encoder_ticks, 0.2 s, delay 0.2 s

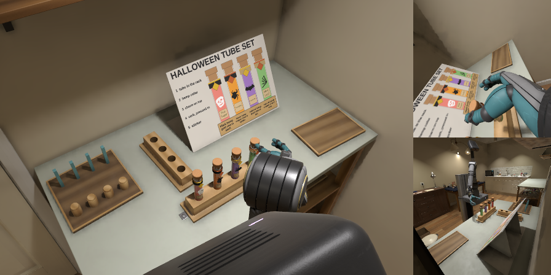R joints 30 12 -30 143 -35 -50 126, 372 -314 198, 99 4 -12, -1 -92 -38, 63, tips 13 3 105, 19 78 106, 5 80 105. Torso joints 597. Base. Camera -71 211 960, 55 -39 -74, -57 -82 0
2389,2181,1703,3671,1647,1477,3478,63,13,3,105,19,78,106,5,80,105,597,0,0,2048

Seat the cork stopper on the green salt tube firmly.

2407,2152,1687,3502,1110,1635,3672,49,13,15,105,20,72,105,5,73,105,598,0,0,2048
